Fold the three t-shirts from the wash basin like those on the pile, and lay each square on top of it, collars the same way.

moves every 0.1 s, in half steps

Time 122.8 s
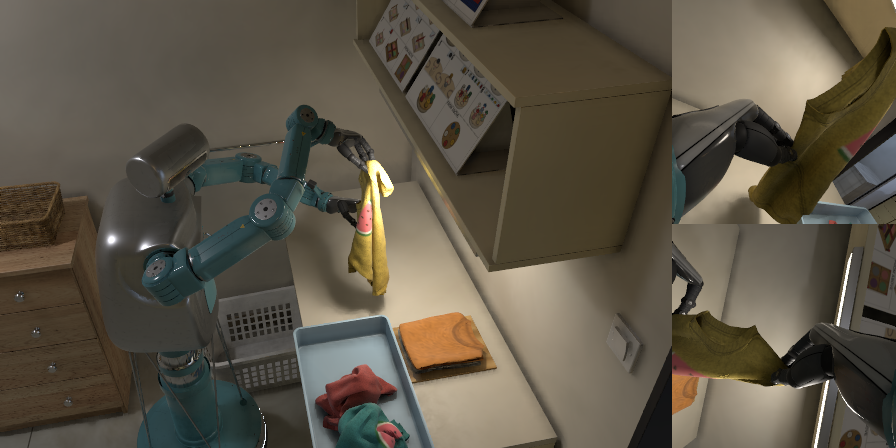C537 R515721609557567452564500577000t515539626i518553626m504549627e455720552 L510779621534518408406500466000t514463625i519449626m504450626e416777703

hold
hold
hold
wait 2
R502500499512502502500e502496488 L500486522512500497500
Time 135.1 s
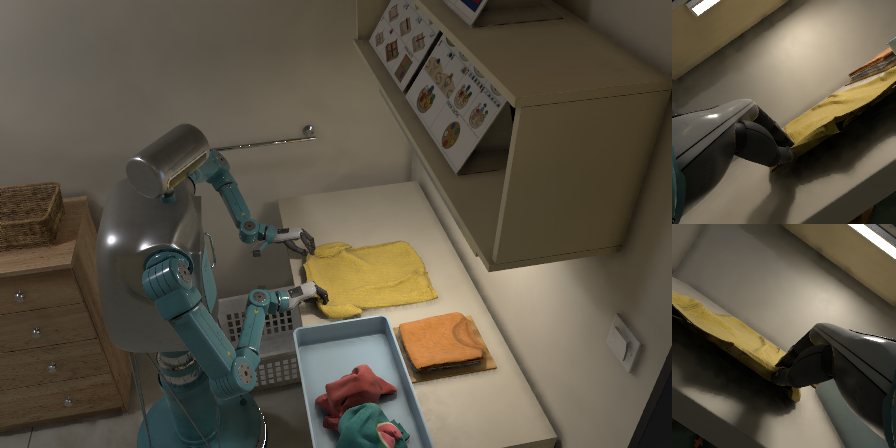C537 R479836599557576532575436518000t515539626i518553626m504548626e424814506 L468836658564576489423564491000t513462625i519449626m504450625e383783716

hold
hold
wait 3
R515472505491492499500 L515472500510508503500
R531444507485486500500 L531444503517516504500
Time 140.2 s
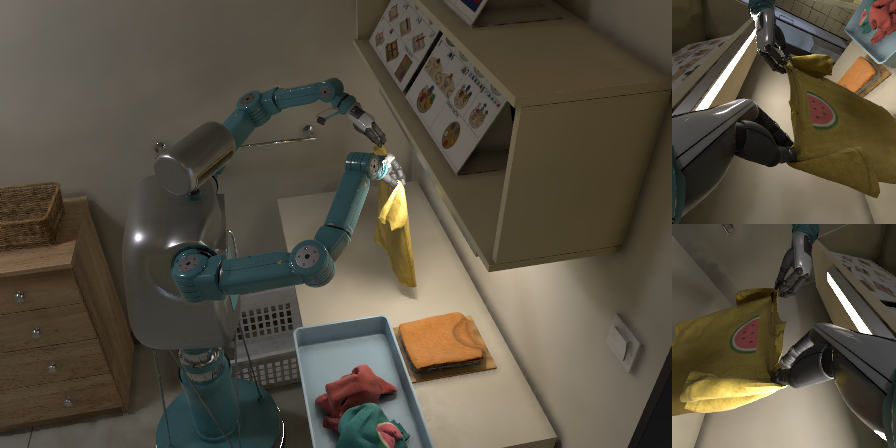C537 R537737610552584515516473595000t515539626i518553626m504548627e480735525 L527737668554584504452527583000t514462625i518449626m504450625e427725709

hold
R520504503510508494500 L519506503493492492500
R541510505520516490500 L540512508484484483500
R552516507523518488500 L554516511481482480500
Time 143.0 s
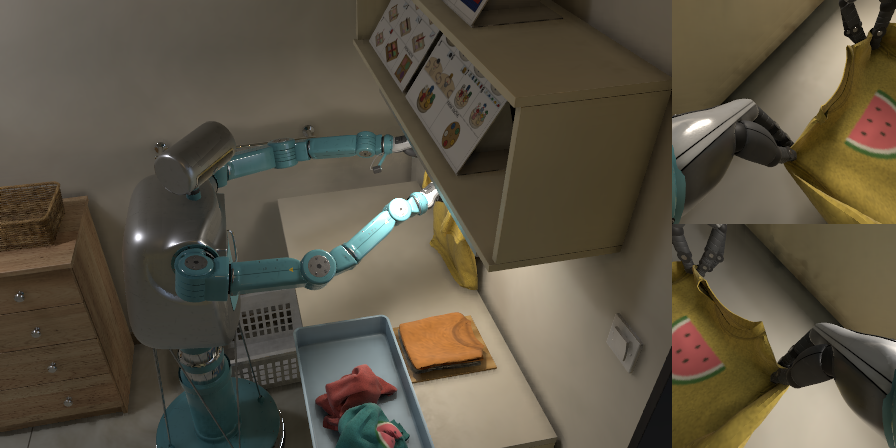C537 R581754617579555527542419542000t515539626i518553626m504548626e480761549 L571755676583555501446580525000t513462625i519449626m504450626e449758694

R462538492497500510500e504536451 L461536494499502509500
R458542491497498508500 L458540491501502508500
R453546491495498509500 L456544492502502510500
R451546492495498509500 L453546491502502510500
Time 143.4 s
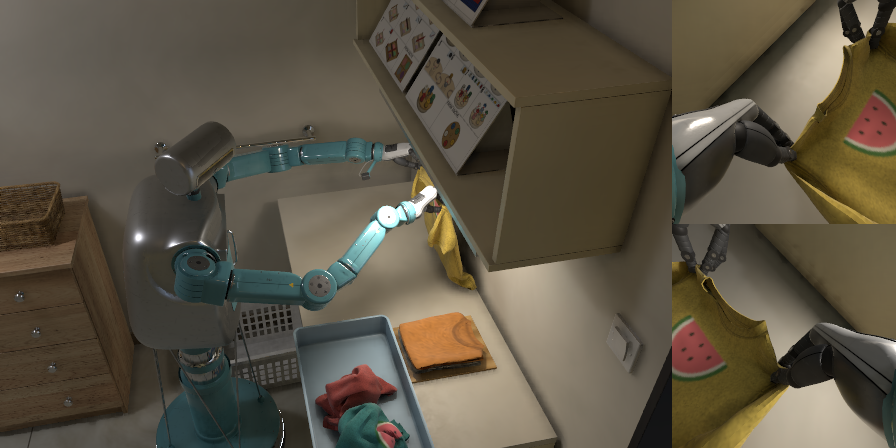C537 R573762616576560526546423544000t515539626i518553626m504548626e480770539 L563762675580560501442577526000t513462625i519449626m504450626e443766700

R449546492495496509500 L451546492501502508500
R449546492497496508500e487542468 L451546490501502508500
R451548492496498510500 L452546489500504511500
R454546493495498509500 L456544492500504511500
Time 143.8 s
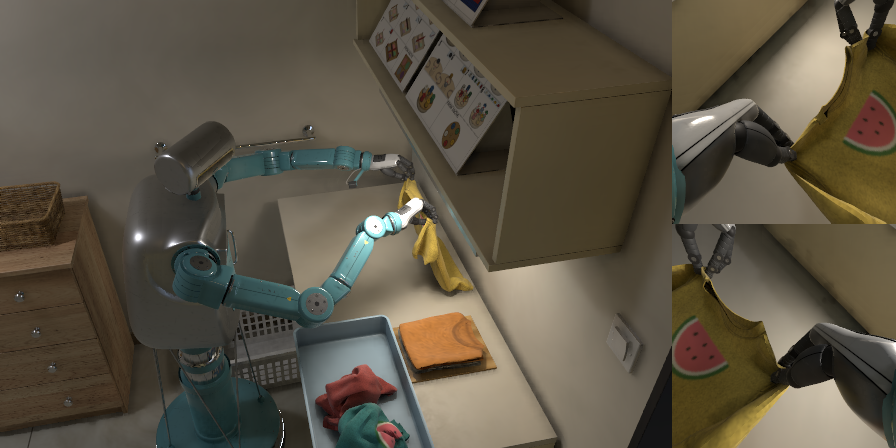C537 R561773614571566525550428548000t515539626i518553626m504548626e477778532 L551773672575566500437572528000t513462625i519449626m504450626e435773705

R471530497498498505500 L471530497500502506500
L488512498
hold
L502500499
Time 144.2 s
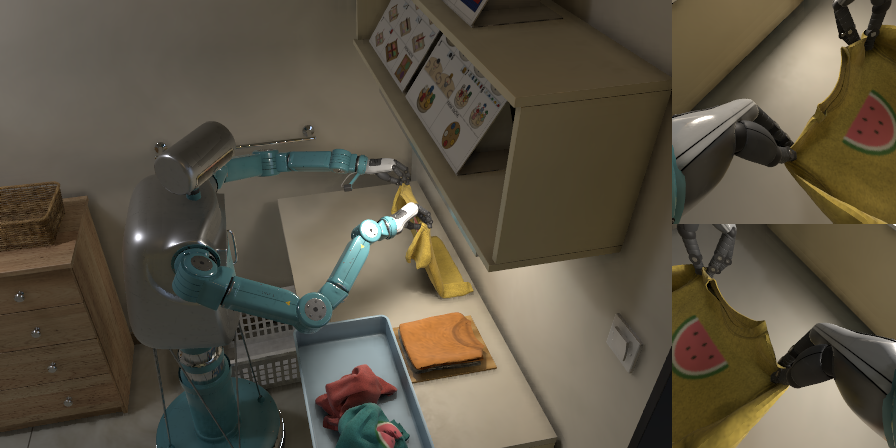C537 R559776614570567526551429548000t515539626i518553626m504548626e476781530 L549776672574567500436571528000t513462625i519449626m504450626e432775707

hold
R488510496499500503500 L491510499501500502500
R471528492498500505500 L471530497500502506500
R457542489497498508500 L455546495501502508500
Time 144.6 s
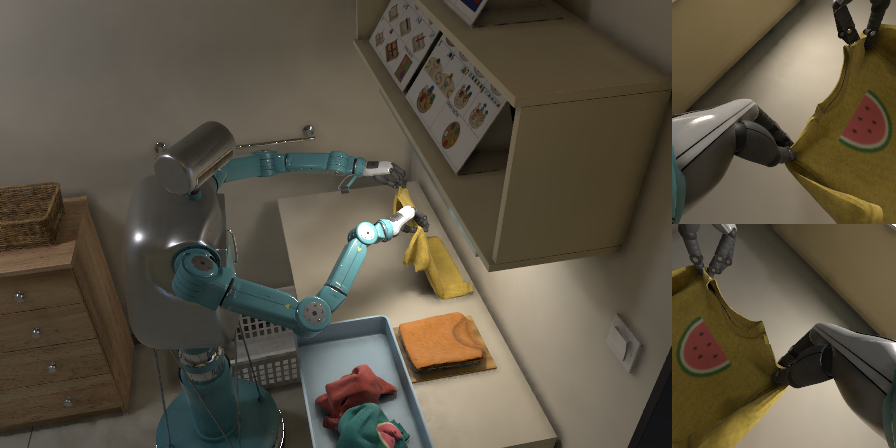C537 R556778613569568525552430549000t515539626i518553626m504548626e475783528 L546779672573568500435570529000t513462625i519449626m504450626e430776708

R453546491495498509500 L450550494502502510500
R453546491495498509500 L451548492500502511500
R451548492495498509500 L451546490500502511500
R451548492495498509500 L449546490501502508500
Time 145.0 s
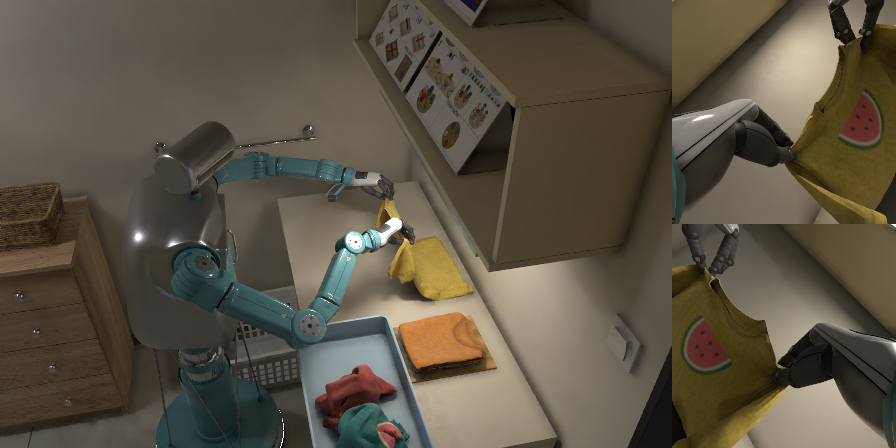C537 R544790611563574524555435552000t515539626i518553626m504548626e471789523 L534790670568574499430565530000t513462625i519449626m504450625e423780712

R454546493495496509500 L451544492501504508500
R457544494496496506500 L456542492503504507500
R457540496496496506500 L458540491503504507500
R457540494496496506500e487514479 L458540491501504508500e471500514
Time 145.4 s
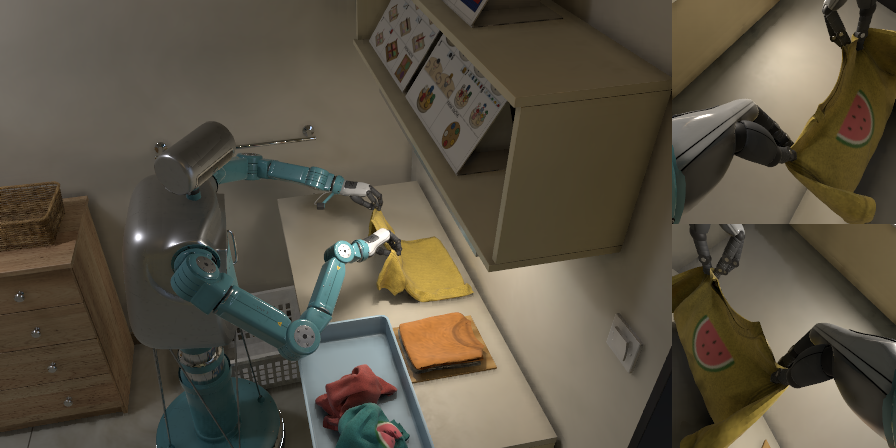C537 R536798610560577523557439555000t515539626i518553626m504548626e467794519 L526798668564577499428561533000t513462625i519449626m504450625e416782714

R456538492496496506500 L457542494501504508500
R455540490494496507500 L454544493501504508500
R455540490494498507500 L454542493503504507500
R456540492496496506500 L456540492503504507500
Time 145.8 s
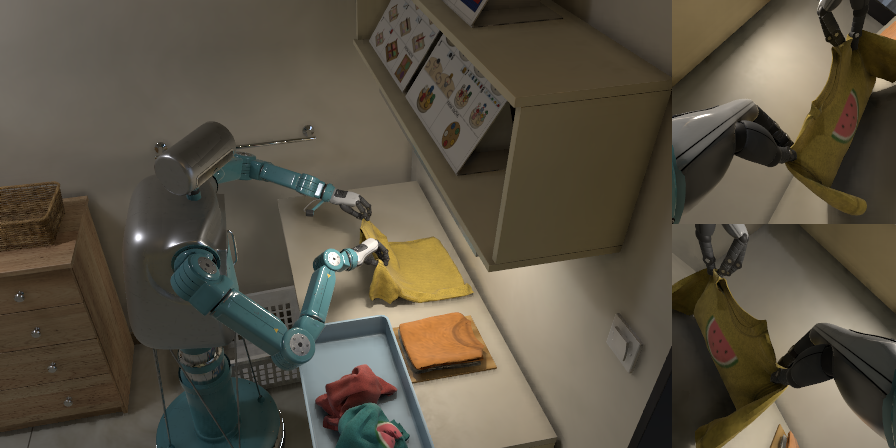C537 R525807608556580522558444559000t515539626i518553626m504548626e464797515 L515808666560580498426556536000t513462625i519449626m504450625e409783717

R458540493497496508500 L458540491501504508500
R460536497496496506500 L461538488501504508500
R462532502493496505500 L464534486503506507500
R465532505493494505500 L467532483505506507500
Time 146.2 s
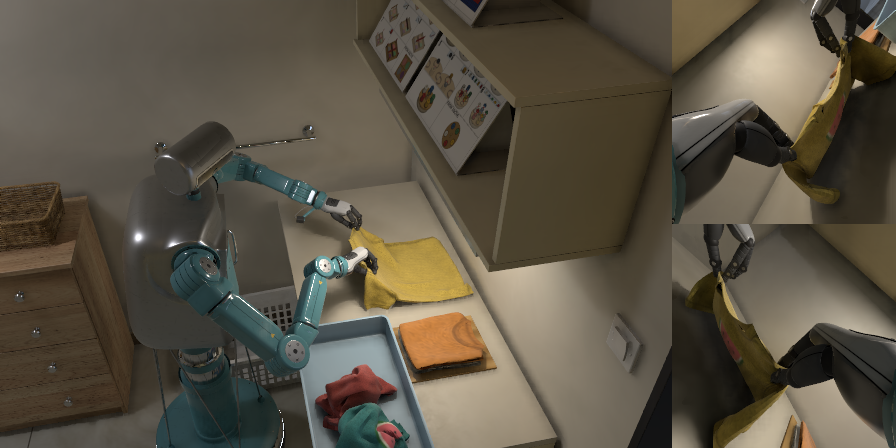C537 R517814607552583521558448563000t515539626i518553626m504548626e460801512 L507815664555583497424552539000t513462625i519449626m504450625e404784718

R466530507493494505500 L469530482505506507500
R467530509495494504500 L472528479504506505500
R468526511495492504500 L474526478504506505500
R468526511495494504500 L474526478502506506500
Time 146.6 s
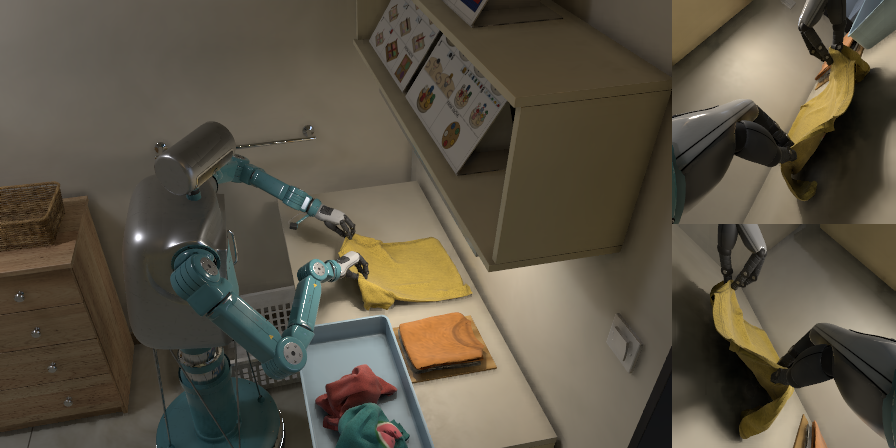C537 R510821609548585520556453568000t515539626i518553626m504548626e458803512 L501821660552585498424548544000t513462625i519449626m504450625e402785718

R470526510496496501500 L477522479501506504500
R472524511498496501500e493510503 L477522479503504501500
R475522512498496501500 L478524479503504501500
R475522512 L479524480
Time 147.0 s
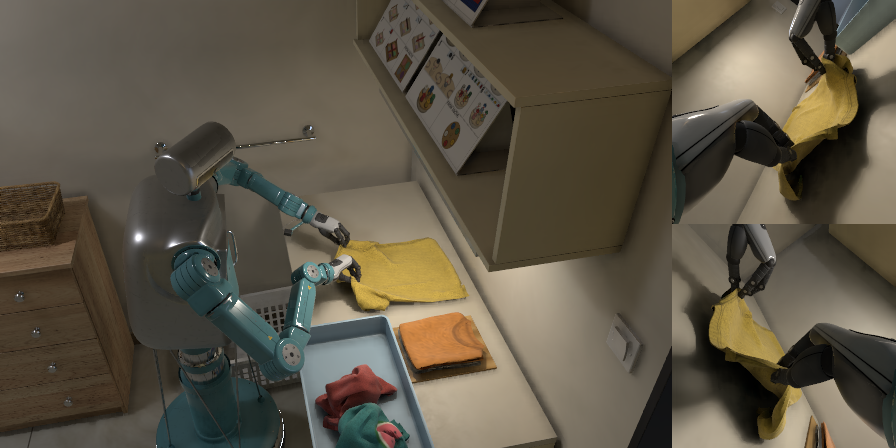C537 R505825611547586520555454570000t515539626i518553626m504548626e456805513 L497826656551586498425546547000t513462625i519449626m504450625e400788717

R472522511497498499500 L479522480502502499500
R473524509497496499500 L477522481502502499500
R475524508 L480522482503504501500
R475522508498498501500 L481522484
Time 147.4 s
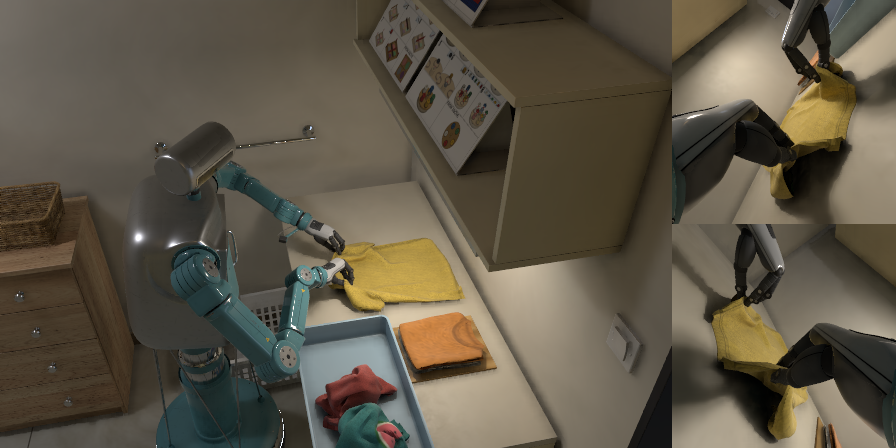C537 R499830613547586519553455571000t515539626i518553626m504548626e453808514 L492830652551586498426545549000t513462625i519449626m504450625e398791715

R473522507 L477522486
R469522504 L474522489
R468522502 L474522489e483508496
R477516501 L479516491
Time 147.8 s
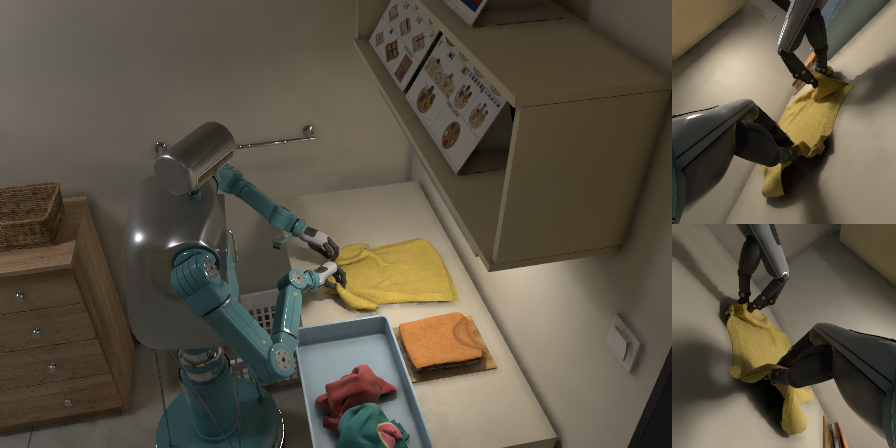C537 R493834614547586519553455572000t515539626i518553626m504548626e449812515 L487835649551586498426545549000t513462625i519449626m504450625e394794714

R487508501 L489508494
hold
hold
hold
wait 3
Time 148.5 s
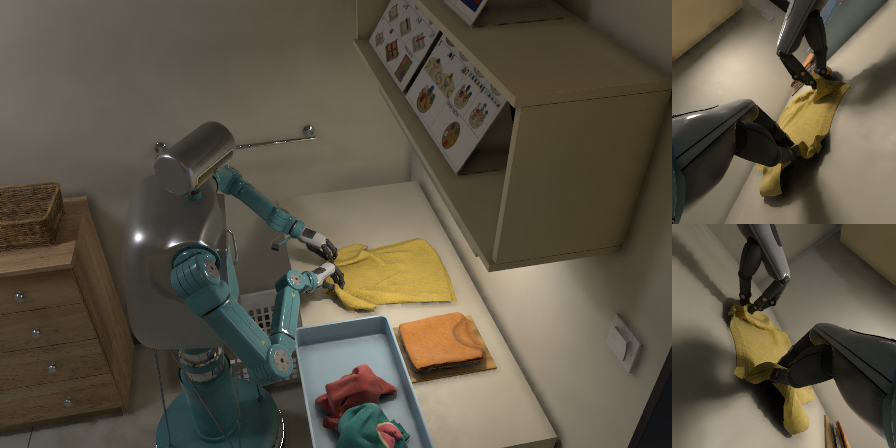C537 R492836614547586519553455572000t515539626i518553626m504548626e448812515 L486836648551586498426545550000t513462625i519449626m504450625e394794714

R498502490499500503500 L494502507499500503500
R496504480500500504500 L488504513499500507500
R494506474499500507500 L484504515499500507500
R492508475499500509500 L484504515499500507500
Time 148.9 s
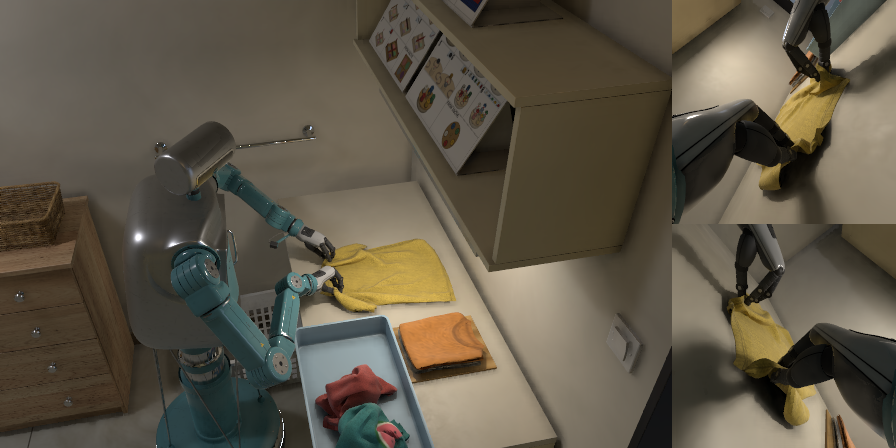C537 R491836610544588518555458572000t515539626i518553626m504548626e447811512 L483837651547588497424542549000t513462625i519449626m504450625e393792716

R492506475499500509500e503488475 L485506517499500509500
R493506477499500509500 L485506517499500509500
R491504478499500507500 L484504515
R491504478 L483504516500500504500
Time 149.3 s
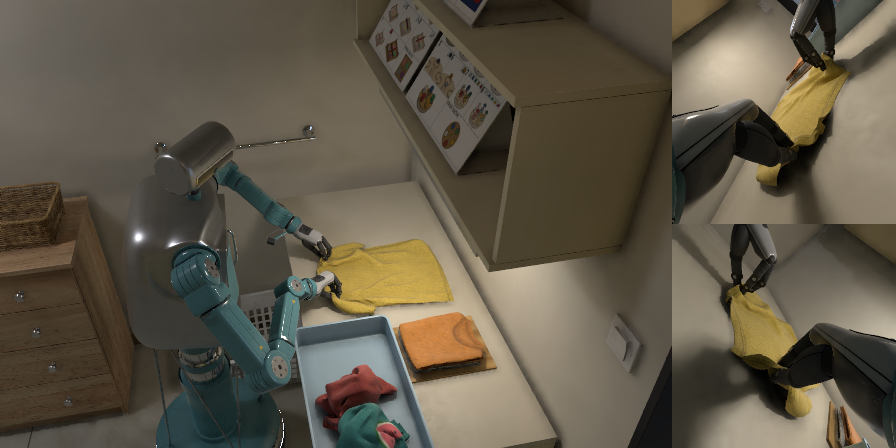C537 R489838606539590518557461572000t515539626i518553626m504548626e447809507 L480838654543590497422539549000t513462625i519449626m504450625e391788718

R489502478499500503500 L481502516500500504500
R488500477499500503500 L481500518
R487500477500500504500 L481500516499500503500
R484500481 L479500513
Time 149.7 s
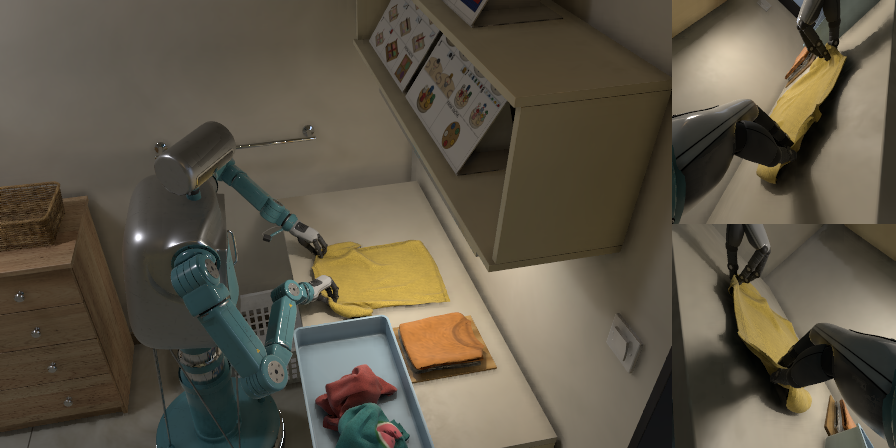C537 R486838601537591518558463573000t515539626i518553626m504548626e446808502 L476838658541591496421538549000t513462625i519449626m504450625e388783720

R479502485 L477500507499500503500
R474502489498500501500 L474502504
R470500490 L470500501
R471498492 L471500497
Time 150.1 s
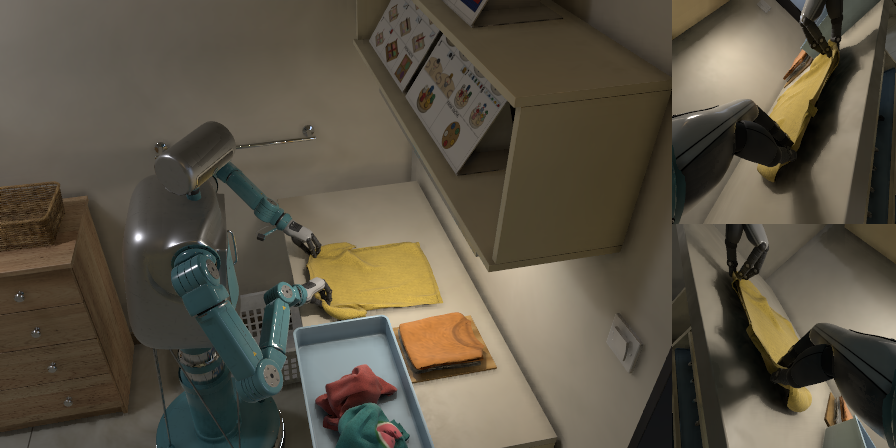C537 R480838598536592517558463573000t515539626i518553626m504548626e443809500 L470838658540592496421537548000t513462625i519449626m504450625e384780722

R481500495 L481500497
L493500499
hold
R500500500
hold
Rt502520492i501486494m500494496 Lt503479492i501514494m500505497
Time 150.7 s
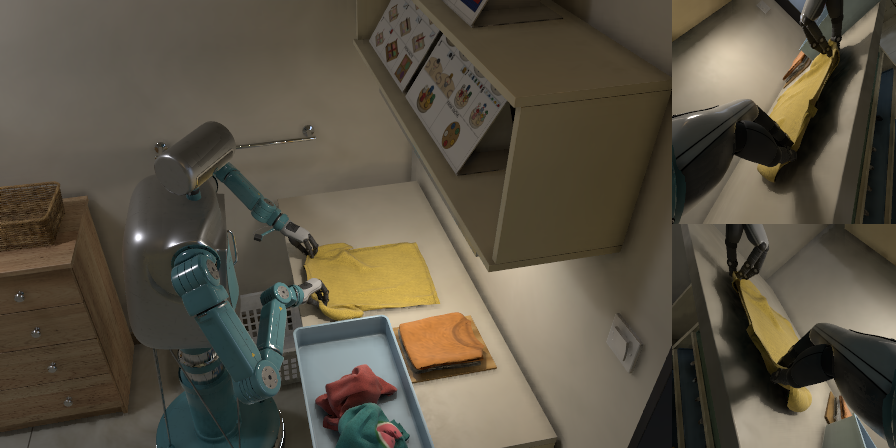C537 R479838598536592517558463573000t515539626i518553626m504548626e441809499 L468838658540592496421537548000t513462625i519449626m504450625e382780722

Rt501510495i502494497m500501497 Lt503488496i502506498m500500499
Rt500499498i502503499m500509499 Lt502499499i502495500m500493500
Rt499494499i502506499m500510499 Lt501504499i501490501m500491500
Rt499493500m500510500 Li501491499m500491500
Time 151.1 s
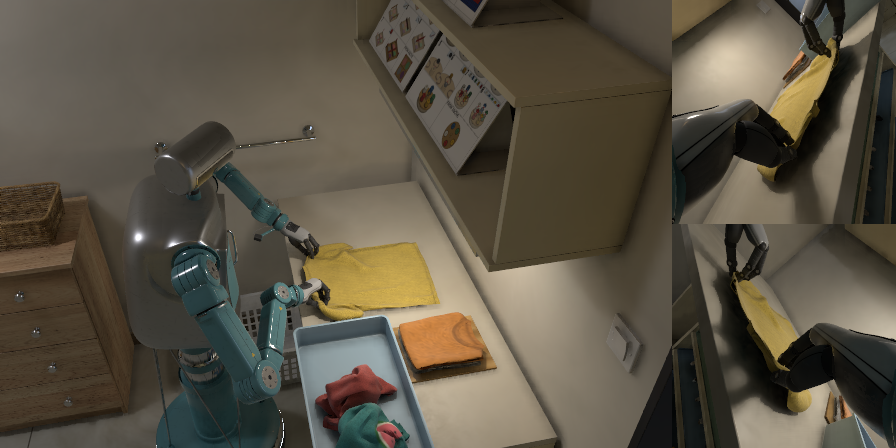C537 R479838598536592517558463573002t516539624i521557626m504555625e441809499 L468838658540592496421537548002t515462624i521445626m504444625e382780722

Rm500505500 Lt500505500m500495500
Rt500498500i500501500m500501500 Lt500502500i500499499m500499500
Li500501500
Ri500499500
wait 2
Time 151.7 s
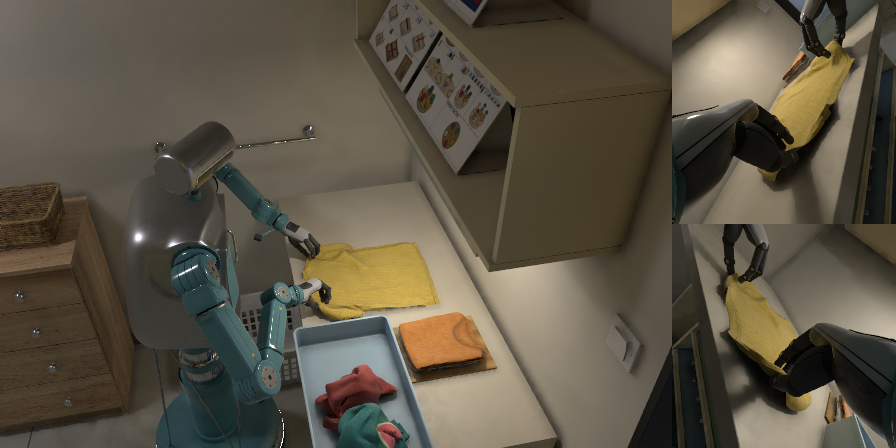C537 R479838598536592517558463573010t515534624i521559625m504559625e441809499 L468838658540592496421537548010t515466624i521441625m504440625e382780722

R505502491502506499500 L504500509499496498500
R511502485503514497500 L507502517500490496500
R514502481503518497500 L508502520500486496500
R514500481503518497500e490504496 L508502520499486496500
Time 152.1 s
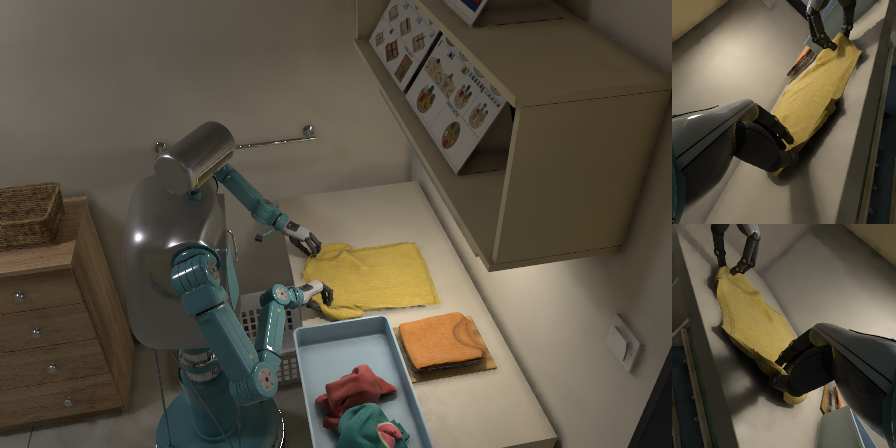C537 R481838595539591516563461567010t515534624i521559625m504559625e439810498 L470838661542591498419539544010t515466624i521441625m504441625e381781721

R514502481503516497500 L509502522499486496500
R517500482503516497500 L509500522500486496500
R517500482504516499500 L510500520501486497500
R519500482503516501500 L511500522499488498500
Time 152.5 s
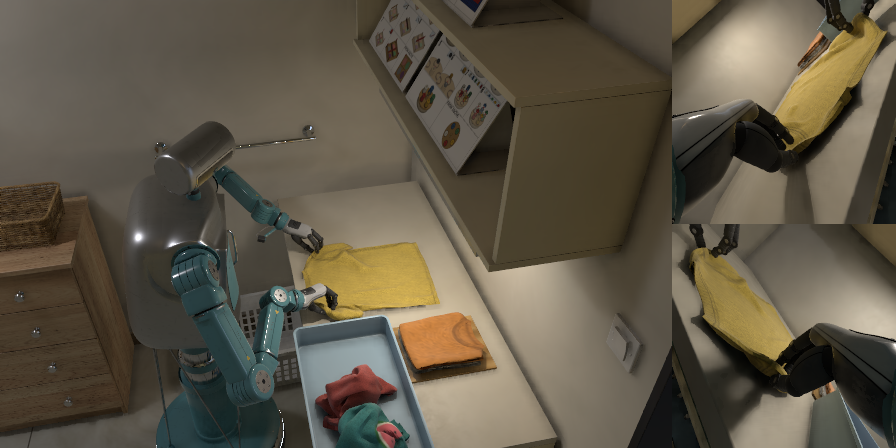C537 R484838592542590513570459559010t515534624i521559625m504559625e437811498 L472838665544590502416541535010t515466624i521441625m504441625e379782721

R519500482503514501500 L511502522499490498500
R519500484502514499500 L512500523501490497500
R519502484502516499500 L512500523501490497500
R519502484503516501500 L512500523499490498500e503500501
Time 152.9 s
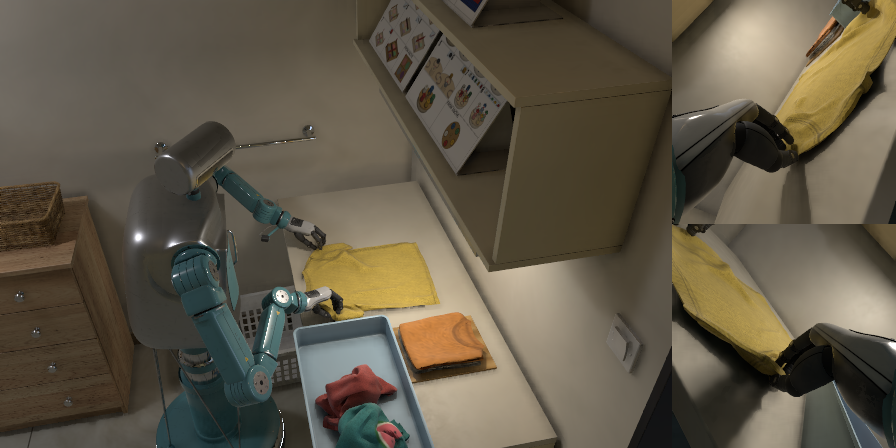C537 R487838588543590511575458551010t516534624i521559625m504559625e435812498 L474838670545589505414542530010t515466624i521441625m504441625e379783720

R517498484503514501500 L511502522499488498500
R518498486503514501500 L513502521499488498500
R518498486503514503500 L512500519499490498500
R518500486503512503500 L512500519497490499500
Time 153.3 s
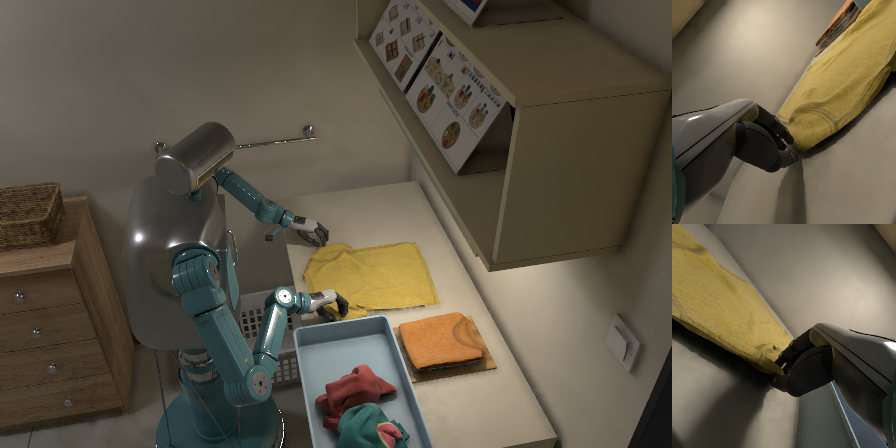C537 R492838585543590508581458541010t516534624i521559625m504559625e435813499 L477839675546588508413543522010t515466624i521441625m504441625e379784720

R518500486503512503500 L512500519495490498500
R519498488504512505500 L510498520495490498500
R517498489504512505500 L509498518496490500500
R517498489505510502500 L510500515496492500500
